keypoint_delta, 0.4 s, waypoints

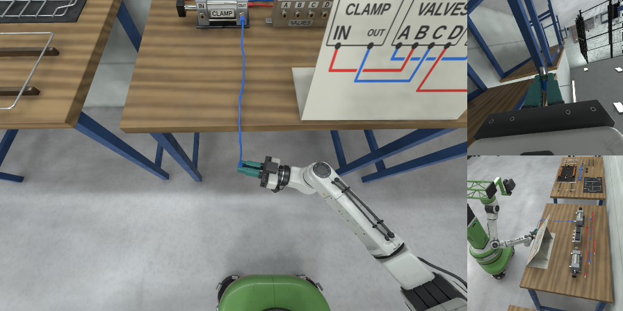R 27 551 172, -97 8 23, -24 -17 -96, 14. Base. Head 0 69. Camera 1254, 0 93 36, 100 0 0

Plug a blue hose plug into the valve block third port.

R496466496507554480513559506 B500500500
